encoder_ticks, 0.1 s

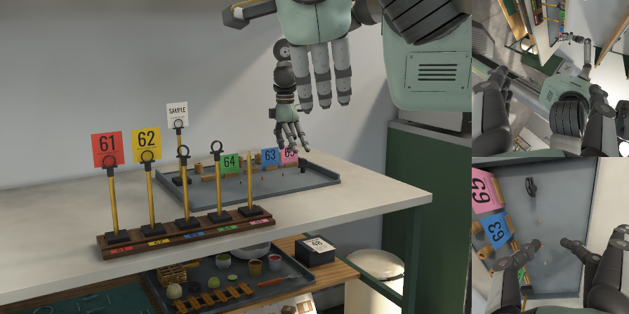R joints 98 73 -123 87 -64 4 -29, 453 -542 122, 0 0 -100, -68 73 0, 31, tips 0 -25 145, 23 100 132, 0 24 146, -23 102 129. L joints 56 142 -61 129 -41 85 -132, 206 365 495, 11 -87 -47, 24 -44 87, 126, tips 0 76 145, 23 -74 147, 0 -74 147, -23 -74 147. Torso joints 897. Base. Camera 101 1000 527, 31 -91 -27, -95 -31 -3
3165,2882,643,3039,1315,2091,1717,31,0,-25,145,23,100,132,0,24,146,-23,102,129,2680,3666,1349,3517,1585,3010,545,126,0,76,145,23,-74,147,0,-74,147,-23,-74,147,897,0,0,2048

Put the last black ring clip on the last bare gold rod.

3153,2925,653,3004,1313,2096,1643,32,0,-26,145,23,103,129,0,24,146,-23,102,129,2684,3667,1356,3516,1584,3015,552,126,0,76,145,23,-74,147,0,-74,147,-23,-74,147,893,0,0,2048
